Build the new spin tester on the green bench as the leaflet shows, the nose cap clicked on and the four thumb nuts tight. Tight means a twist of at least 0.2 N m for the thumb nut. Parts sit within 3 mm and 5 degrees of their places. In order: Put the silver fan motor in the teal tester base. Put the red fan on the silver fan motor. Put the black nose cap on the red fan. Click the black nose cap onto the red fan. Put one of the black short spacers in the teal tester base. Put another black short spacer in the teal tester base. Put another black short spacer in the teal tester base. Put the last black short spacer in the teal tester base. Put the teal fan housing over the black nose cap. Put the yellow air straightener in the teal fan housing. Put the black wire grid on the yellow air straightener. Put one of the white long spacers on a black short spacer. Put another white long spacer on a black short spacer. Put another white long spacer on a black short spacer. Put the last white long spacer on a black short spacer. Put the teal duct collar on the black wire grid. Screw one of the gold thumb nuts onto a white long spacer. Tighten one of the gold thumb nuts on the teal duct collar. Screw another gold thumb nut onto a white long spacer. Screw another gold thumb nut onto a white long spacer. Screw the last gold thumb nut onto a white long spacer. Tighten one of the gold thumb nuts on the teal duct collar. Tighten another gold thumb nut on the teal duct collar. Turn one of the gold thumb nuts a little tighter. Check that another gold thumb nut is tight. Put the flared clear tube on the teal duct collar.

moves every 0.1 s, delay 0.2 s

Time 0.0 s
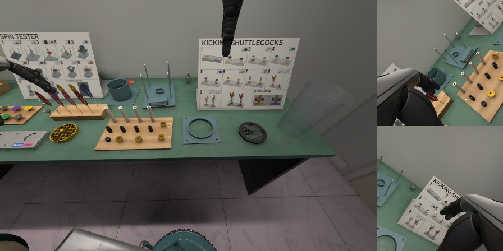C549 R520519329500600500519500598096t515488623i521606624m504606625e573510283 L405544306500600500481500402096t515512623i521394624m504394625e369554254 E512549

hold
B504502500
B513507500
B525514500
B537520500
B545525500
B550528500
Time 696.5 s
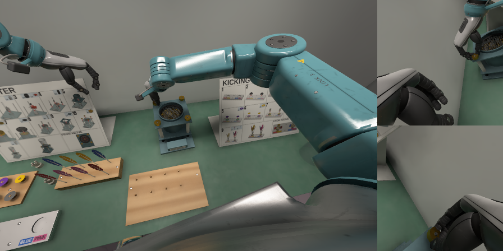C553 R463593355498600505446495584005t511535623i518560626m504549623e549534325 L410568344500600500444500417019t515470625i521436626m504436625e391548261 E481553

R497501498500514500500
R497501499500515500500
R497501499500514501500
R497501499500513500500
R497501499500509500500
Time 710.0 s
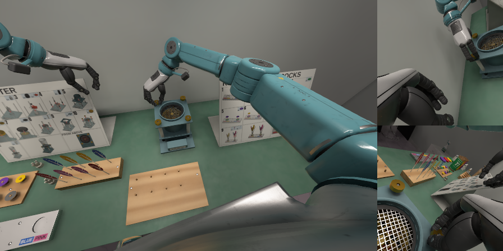C553 R464593355496600498408495462007t518537624i522558625m504561626e541545323 L410568345500600500444500417019t515470625i521436626m504436625e391548262 E481553

Rt497500500i499500500m500497499
Rt497502500i499498500
hold
hold
hold
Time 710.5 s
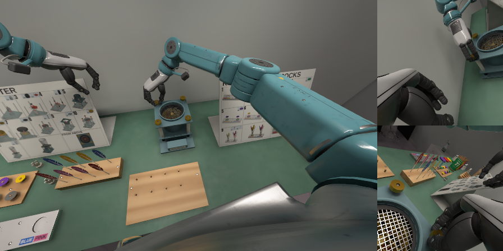C553 R464593355496600499408495462009t518535625i522559626m503561626e541545323 L410568345500600500444500417019t515470625i521436626m504436625e391548262 E481553

Rm501496499
Rt498502499
Ri499498499m501497499
R499502502t499501500i500499500m500499500
R499502501t499499500i500501500m500500499
Rt499497500i500503500m500502499
Rt498495499i499505499m500504499
Rt497492500i499507500m501506500
Rt497494500i499505500m501504500
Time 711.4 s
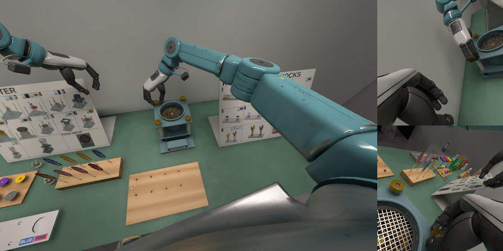C553 R464593355496600499407496462014t518533625i522561626m503563626e541545323 L410568345500600500444500417019t515470625i521436626m504436625e391548261 E481553

Rt498497500
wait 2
Rm500499499
hold
Rt500505500i500494500m500494500
Rm500495500
Rt500505500i500493500m500495500
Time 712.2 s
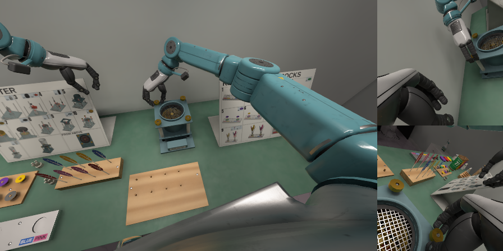C553 R464593355496600499407496463025t515527624i521567626m504566625e541545323 L410568345500600500444500417019t515470625i521436626m504436625e391548261 E481553

R500502500t500505500i500492499m500494500
Ri500492499m500494500
Rt499503500i499498499m500494500
Rt499503499i499497499m500498499
Rt499508498i499494498m501496498
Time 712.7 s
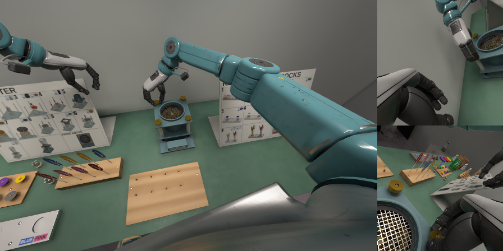C553 R464593355496600499407496462012t516532625i522558626m504560626e541545323 L410568345500600500444500417019t515470625i521436626m504436625e391548261 E481553

Rt500514496i499489497m501493497
Rt500516495i499488496m501492497
hold
Rt499514495
Ri498492497m501491496
